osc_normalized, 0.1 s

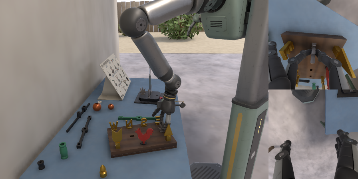R 459 -371 434, 0 0 -100, 76 65 0, 126, tips 0 -75 145, 23 74 147, 0 74 147, -23 74 147. L 141 373 66, 8 15 -98, -88 48 0, 4, tips 0 12 145, 23 -99 132, 0 -10 146, -23 -99 132. Base. Camera -440 1050 609, 71 -60 -36, -65 -76 -2

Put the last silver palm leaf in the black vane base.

[0.000, 0.000, 0.000, 0.000, 0.000, 0.000, -1.00, 0.000, 0.000, 0.000, 0.000, 0.000, 0.000, 0.000, 0.000, 0.000, 0.000, 0.000, 0.000, 0.000, 0.000, 0.000, 0.000, 0.000, 0.000, 1.00, 0.000, 0.000, 0.000, 0.000, 0.019, 0.016, 0.000, 0.000, 0.000, 0.000, 0.000, 0.000, 0.000, 0.000, 0.000]
